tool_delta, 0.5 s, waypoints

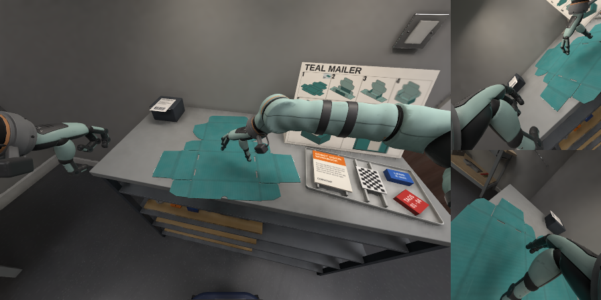R 35 366 345, 0 100 0, -84 0 54, 81, tips 13 -10 103, 18 89 104, 3 90 105. L -278 247 218, 1 100 9, -17 9 -98, 31, tips 13 -10 92, 13 -69 92, 5 -37 63. Base. Head 0 31. Camera 1269, 0 71 70, 100 0 0

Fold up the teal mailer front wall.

R500500500t500500500i500500500m500500500 L527484532506501510497t500498499i500502499m500500499 B500500500 E499500
